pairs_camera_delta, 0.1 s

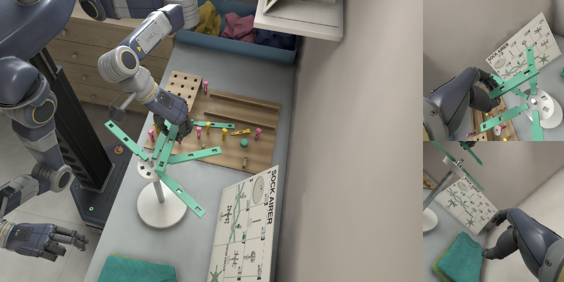R -357 267 815, 54 57 62, 84 -28 -46, 70, tips 15 4 125, 24 89 126, 6 89 125, -10 40 66, -21 39 60. L -102 -20 853, -4 53 85, -97 -21 9, 16, tips 15 -31 124, 24 -62 125, 7 -62 125, -10 -42 56, -22 -42 51. Base. Camera 1893, 3 -51 -86

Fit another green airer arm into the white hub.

R: position x=+0 y=+0 z=+0 rotation rx=+0.0 ry=+0.0 rz=+0.0 grip=+1 thumb thumb_x=+0 thumb_y=+0 thumb_z=+0 index index_x=+0 index_y=+0 index_z=+0 middle middle_x=+0 middle_y=+0 middle_z=+0 ring ring_x=+0 ring_y=+0 ring_z=+0 little little_x=+0 little_y=+0 little_z=+0 | L: position x=-13 y=+39 z=-24 rotation rx=-0.3 ry=+0.2 rz=+0.0 grip=-15 thumb thumb_x=+2 thumb_y=-22 thumb_z=-8 index index_x=-2 index_y=+11 index_z=-4 middle middle_x=-1 middle_y=+12 middle_z=-5 ring ring_x=+0 ring_y=+0 ring_z=+0 little little_x=+0 little_y=+0 little_z=+0 | base forward=+0 left=+0 turn_left=+0.0
